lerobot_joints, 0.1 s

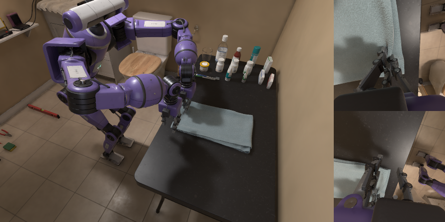R joints 125 73 -95 106 -82 74 -31, 593 -160 95, 0 0 -100, -100 1 0, 50. L joints 117 54 -86 98 86 -76 -20, 618 39 42, 6 0 -100, -100 0 -6, 3. Torso joints 306. Camera 811 -735 833, -26 64 -72, 93 38 0
{"right_j1.pos": 125.4, "right_j2.pos": 73.0, "right_j3.pos": -95.0, "right_j4.pos": 105.9, "right_j5.pos": -82.2, "right_j6.pos": 74.2, "right_j7.pos": -31.3, "right_grip.pos": 39, "left_j1.pos": 116.5, "left_j2.pos": 54.5, "left_j3.pos": -85.9, "left_j4.pos": 97.8, "left_j5.pos": 86.2, "left_j6.pos": -75.9, "left_j7.pos": -19.8, "left_grip.pos": 2, "t1.pos": 305.5}

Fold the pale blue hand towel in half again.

{"right_j1.pos": 125.4, "right_j2.pos": 73.0, "right_j3.pos": -95.0, "right_j4.pos": 105.9, "right_j5.pos": -82.2, "right_j6.pos": 74.2, "right_j7.pos": -31.3, "right_grip.pos": 39, "left_j1.pos": 116.9, "left_j2.pos": 55.5, "left_j3.pos": -85.6, "left_j4.pos": 99.1, "left_j5.pos": 86.6, "left_j6.pos": -76.5, "left_j7.pos": -19.6, "left_grip.pos": 0, "t1.pos": 305.6}
